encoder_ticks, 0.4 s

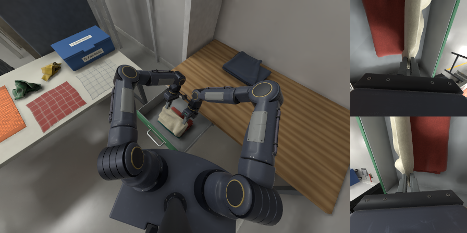R joints 0 80 28 81 -37 53 -13, 412 52 801, -37 23 -90, 77 -47 -43, 7. L joints 19 80 38 68 -69 86 -81, 497 194 802, -37 22 -90, -77 47 44, 8. Torso joints 589. Base. Head 15 62. Camera 37 17 1583, 45 12 -88, 26 -97 0
2049,2953,2365,2965,1627,2650,1900,7,2268,2959,2482,2825,1263,3028,1128,8,589,0,0,2048,2219,2754

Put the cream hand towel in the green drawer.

2043,2954,2357,2958,1616,2647,1898,4,2271,2961,2483,2824,1258,3012,1131,4,589,0,0,2048,2217,2752
